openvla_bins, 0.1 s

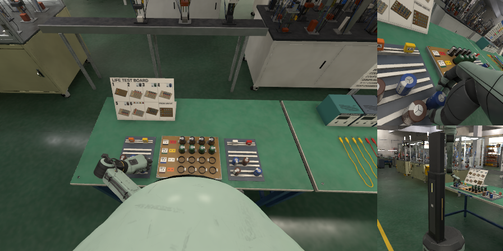R -272 245 954, 0 58 82, 81 -48 34, 45, tips 20 24 148, 31 88 150, 8 88 150, -14 48 80. Base. Head 0 55. Camera 979, 0 -57 -82

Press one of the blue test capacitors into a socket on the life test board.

128 128 128 128 128 128 77 128 128 128 128 128 128 128 128 128 128 128 128 128 128 128 128 128
